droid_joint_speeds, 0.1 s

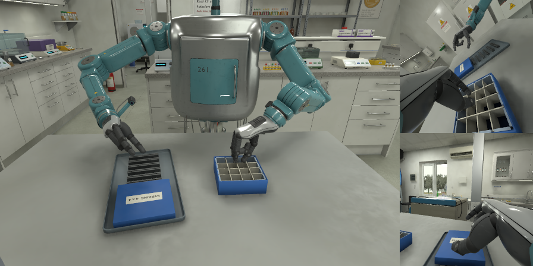R joints 58 55 -72 91 -9 2 119, 595 -182 120, 29 74 -61, 90 1 43, 43, tips 16 9 124, 15 90 126, 6 44 74. L joints 47 29 -38 89 71 -65 -30, 535 100 75, 5 -19 -98, -45 87 -19, 1, tips 15 -34 125, 16 -59 126, 7 -42 70. Torso joints 337. Base. Camera 1146 47 438, -90 -9 -42, -10 99 0

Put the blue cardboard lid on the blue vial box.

[0.26, -0.15, -0.26, -0.38, -0.07, 0.16, -0.08, 0.61, 0.000, 0.000, 0.000, 0.000, -0.025, 0.000, 0.000, 0.000, 0.000, -0.19, -0.20, -0.03, 0.22, -0.85, 0.42, 0.92, 0.99, 0.000, 0.000, 0.000, 0.000, 0.000, 0.000, 0.000, -0.002, 0.015, 0.000, 0.000, 0.000, 0.00]
